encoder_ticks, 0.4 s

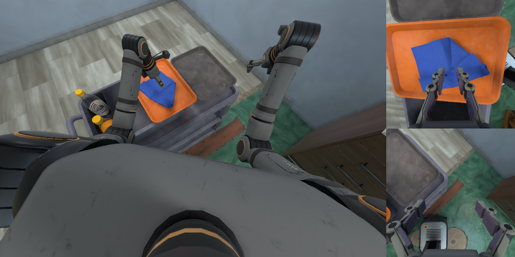R joints 28 -9 108 -13 -109 -5, 583 -191 1102, 44 -5 -90, -1 -100 5, 106. L joints 17 16 106 21 -109 -39, 523 272 1000, 22 -6 -97, -69 -71 -12, 28. Torso joints 819. Camera 109 14 1526, 35 7 -93, 20 -98 0
2367,1942,3279,1899,803,1993,106,2240,2234,3253,2283,810,1607,28,819

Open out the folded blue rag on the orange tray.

2367,1942,3281,1898,801,1992,106,2336,2280,3126,2327,819,1575,28,819
